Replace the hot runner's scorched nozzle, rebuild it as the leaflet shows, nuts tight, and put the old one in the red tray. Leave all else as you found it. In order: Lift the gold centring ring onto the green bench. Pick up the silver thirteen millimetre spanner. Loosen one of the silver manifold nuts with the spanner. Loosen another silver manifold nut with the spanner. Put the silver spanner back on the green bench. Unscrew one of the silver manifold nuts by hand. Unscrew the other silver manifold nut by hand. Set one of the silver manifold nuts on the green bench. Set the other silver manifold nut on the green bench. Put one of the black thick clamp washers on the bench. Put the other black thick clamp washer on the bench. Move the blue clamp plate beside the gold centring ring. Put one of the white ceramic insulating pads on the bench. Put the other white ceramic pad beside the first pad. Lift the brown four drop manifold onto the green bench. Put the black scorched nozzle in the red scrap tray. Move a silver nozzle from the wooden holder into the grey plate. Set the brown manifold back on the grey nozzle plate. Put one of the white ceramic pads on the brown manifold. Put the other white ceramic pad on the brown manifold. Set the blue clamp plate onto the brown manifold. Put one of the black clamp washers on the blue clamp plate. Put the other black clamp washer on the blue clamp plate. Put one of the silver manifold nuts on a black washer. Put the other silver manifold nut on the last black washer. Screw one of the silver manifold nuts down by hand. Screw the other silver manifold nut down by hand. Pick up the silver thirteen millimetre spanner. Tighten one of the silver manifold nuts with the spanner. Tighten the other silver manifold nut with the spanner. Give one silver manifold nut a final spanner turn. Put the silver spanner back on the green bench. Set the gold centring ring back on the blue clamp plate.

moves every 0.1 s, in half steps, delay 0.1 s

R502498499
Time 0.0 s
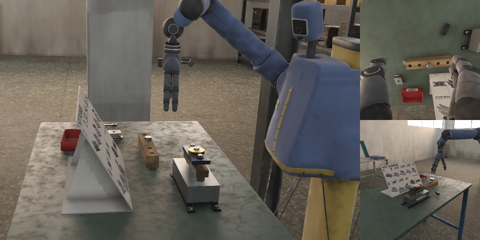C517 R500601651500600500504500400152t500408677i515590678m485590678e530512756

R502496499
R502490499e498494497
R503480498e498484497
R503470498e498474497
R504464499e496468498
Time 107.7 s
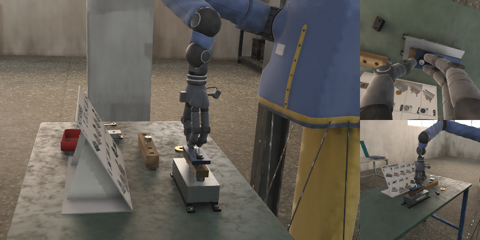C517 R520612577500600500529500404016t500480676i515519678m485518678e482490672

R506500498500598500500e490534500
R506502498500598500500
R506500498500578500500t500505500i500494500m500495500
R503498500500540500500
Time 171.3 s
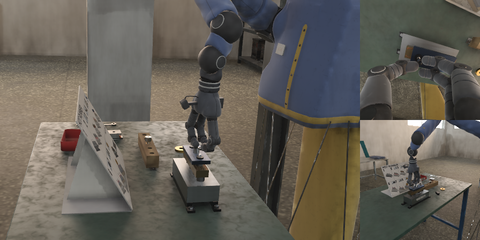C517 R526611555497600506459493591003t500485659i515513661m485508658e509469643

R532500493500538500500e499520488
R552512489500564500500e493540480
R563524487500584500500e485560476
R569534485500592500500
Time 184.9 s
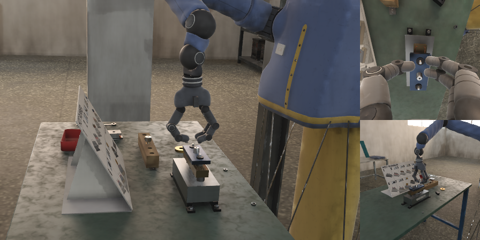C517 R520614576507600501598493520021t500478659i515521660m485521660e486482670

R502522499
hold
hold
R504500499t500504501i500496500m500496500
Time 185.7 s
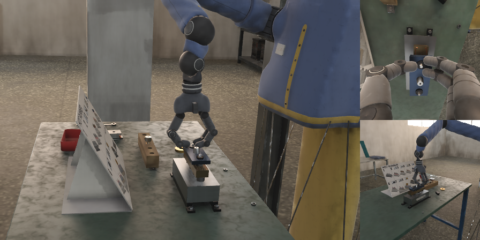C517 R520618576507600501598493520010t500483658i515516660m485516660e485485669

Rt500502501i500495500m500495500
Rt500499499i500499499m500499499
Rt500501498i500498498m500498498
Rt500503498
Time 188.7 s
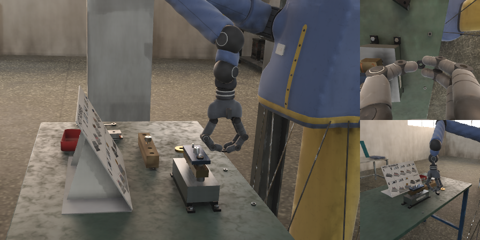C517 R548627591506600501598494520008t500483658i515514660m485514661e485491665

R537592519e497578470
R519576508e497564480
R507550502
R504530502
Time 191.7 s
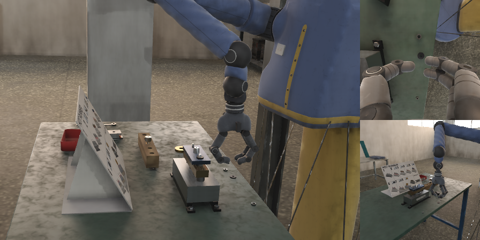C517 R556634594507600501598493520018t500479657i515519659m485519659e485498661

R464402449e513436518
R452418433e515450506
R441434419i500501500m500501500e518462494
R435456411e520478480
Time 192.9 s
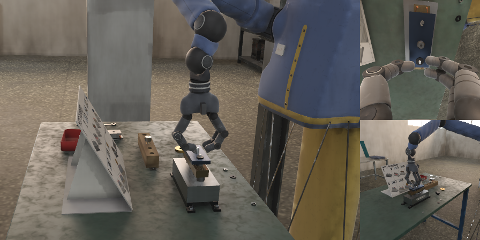C517 R524612554507600502598492520021t500477659i515521660m485521660e495484652

hold
hold
R503514500
R503528500
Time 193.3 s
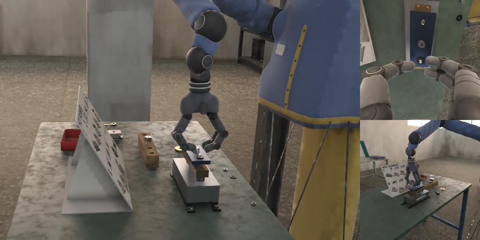C517 R524613553507600501598493520021t500477659i515521660m485521660e496484651

R503530500
R501520502
R503510500498500501500
R503502500
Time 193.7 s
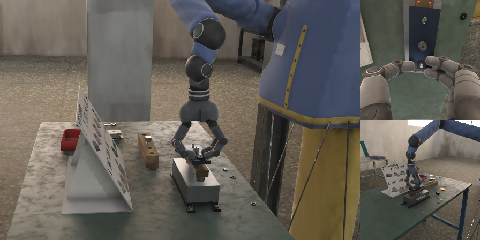C517 R524618554507600501598493520021t500478658i515521660m485521660e495487650

hold
Rt500504501i500496500m500496500
Rt500505500i500495500m500495500
Ri500495500m500495500
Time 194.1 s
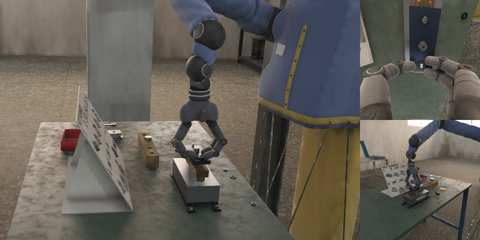C517 R524618554506600501598494520017t500480658i515519660m485519660e495488651

Rt500503501i500495500m500495500
Rt500502501i500495500m500495500
Rt500502501i500495500m500495500
Rt500498500i500494499m500500499
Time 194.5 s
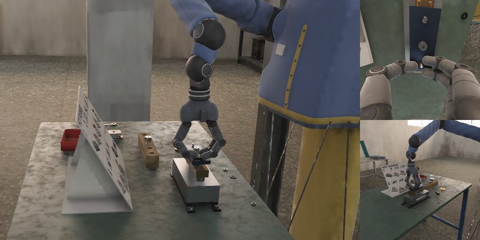C517 R524618554506600501598494520009t500483659i515514661m485515661e495487651

Ri500494499
Ri500494499
Rt500502500i500499499m500497499
Rt500504499i500499498m500495498
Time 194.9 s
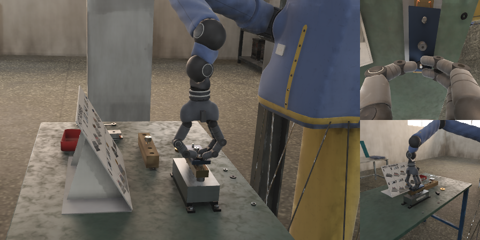C517 R524618554506600501598494520008t500482658i515510660m485515660e495488651

Rt500505498i500498498m500494498
hold
R503496500
R503490500
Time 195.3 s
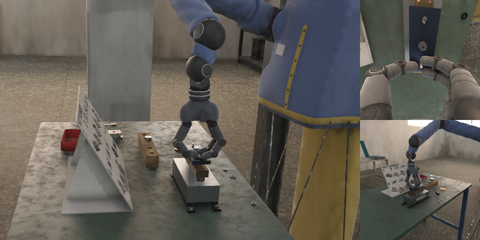C517 R524618554507600501598493520007t500483658i515510659m485515661e495488651

R503482500t500503499i500499500
R503478500t500502499i500500501m500495497
R503478500
R503482500i500501500
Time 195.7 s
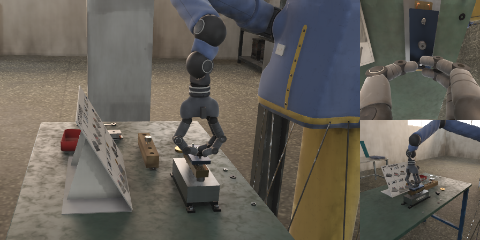C517 R524615554507600501598493520006t500483658i515509659m485515661e495486651

Ri500501500
hold
hold
R513482500t500503499m500494497
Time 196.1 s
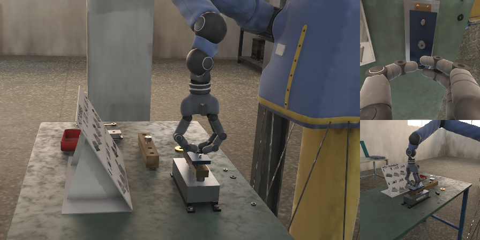C517 R524614554507600501598493520006t500483658i515509659m485515661e495485652

R531470504i500501501
R566478511e511486492
R599502515t500503498e514500479
R613532517e513522468
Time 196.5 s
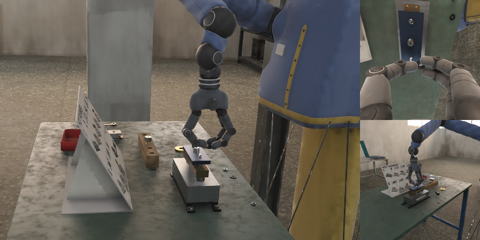C517 R533610555506600501598494520006t500483658i515509659m485515661e496482651

R610556517502500499500e511544459
R599578515e509558456
R581590511t500504498e509566456
R563602510m500493496e507574460
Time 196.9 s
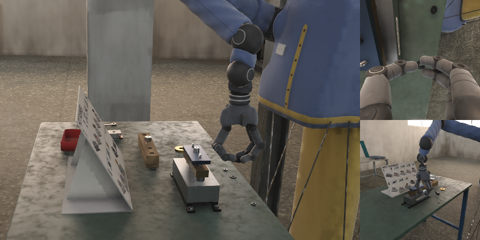C517 R553621558506600501598494520006t500483658i515509659m485515661e499489643

R549608508
R532602506
R515582504
R504552502
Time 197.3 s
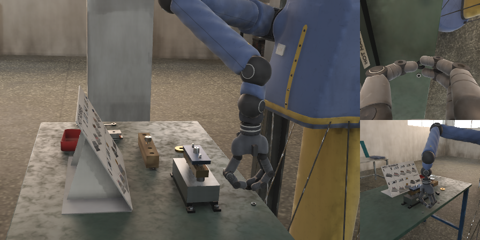C517 R564645559507600502598493520006t500484658i515509660m485515661e501505635

R501528502
R501510502
hold
hold
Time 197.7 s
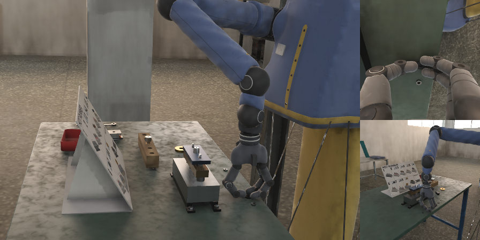C517 R564650559507600501598493520006t500483658i515509659m485515661e501511633

Rt500502499m500496498
R503502500t500501500i500499500m500499500
Rt500498500i500502500m500502500
Rt500497500i500503500m500503500
Rt500495500i500505500m500505500
Rt500491502i500512501m500508500
Rt500491503i500510501m500508500
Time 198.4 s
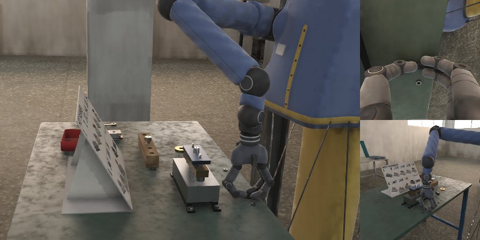C517 R564651559507600501598493520010t500482657i515512659m485517660e501511633

Rt500492503m500506500
Rt500493503m500501500
Rt500493503m500498500
hold
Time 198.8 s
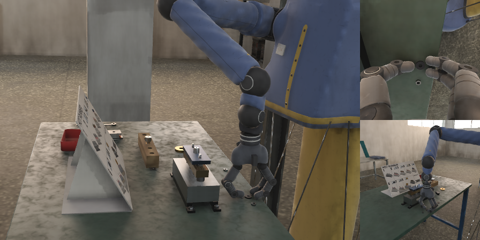C517 R564651559506600501598493520025t500476657i515522660m485524660e501511633

hold
Rt500496504
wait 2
R501488502
R501472502e499480506
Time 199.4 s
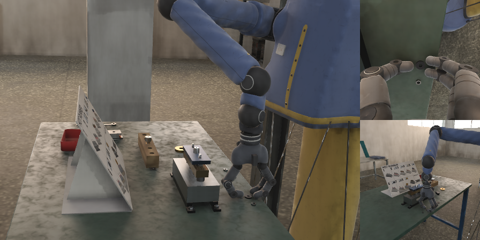C517 R564650559506600501598494520025t500474658i515522660m485522660e501511633

R500444500t500500501e498462511
R501422502t500505498e498448517
R501414502e499446518
R503416500e500450517
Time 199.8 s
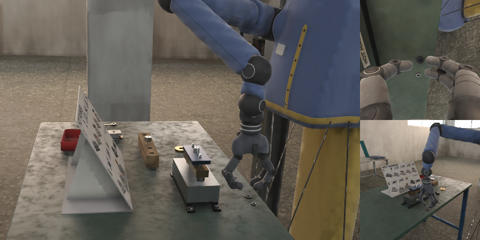C517 R564640559507600501598493519027t500473660i515522660m485522660e501503635

R503434500e499460516
R500456500
R503480500
hold
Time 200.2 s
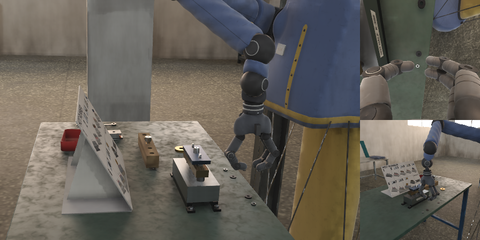C517 R564627559507600501598493520024t500476659i515522660m485522660e501494638

R503498500
hold
hold
hold
R501498502
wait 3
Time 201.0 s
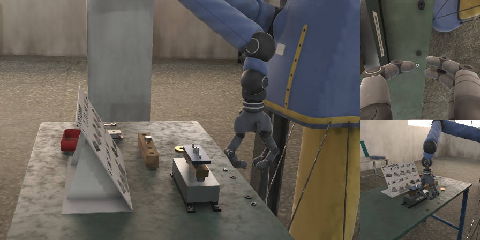C517 R564626559507600501598493520024t500476659i515522660m485522660e501493639

Rt500498503i500503503m500503503
Rt500485512i500517513m500517513
Rt500460520i500542520m500541520
Rt500444515i500555515m500555515
Rt500454505i500548504m500548504
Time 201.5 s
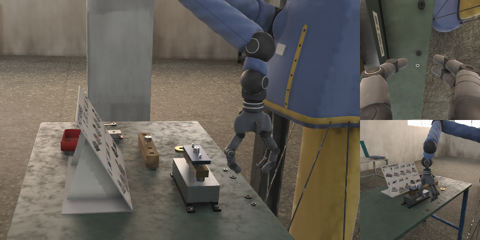C517 R564626559507600501598493520080t500448677i515551679m485551679e501493639

hold
R501498502t500487497i500512497m500512497
hold
hold
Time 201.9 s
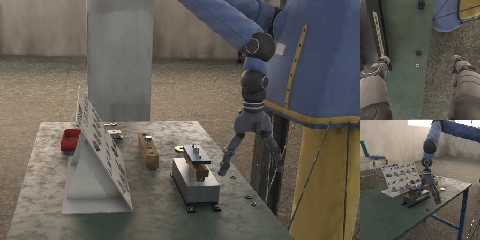C517 R564626559507600501598493520152t500412678i515588679m485588679e501493639

hold
R501480502t500508500i500492500m500492500
R497460502t500512500i500488500m500488500
R480432503t500511500i500489500m500489500
